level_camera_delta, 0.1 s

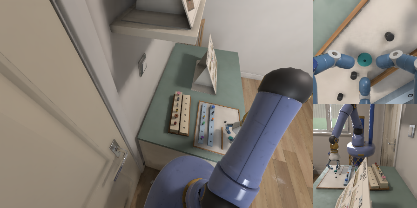R 454 753 312, 0 100 0, -100 0 3, 36, tips 0 -25 132, 23 13 133, -23 13 133. Base. Camera 783, 0 80 60, 100 0 0

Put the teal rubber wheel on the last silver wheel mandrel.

R500510500500500500499t500500500i500500500m500500500 B500500500
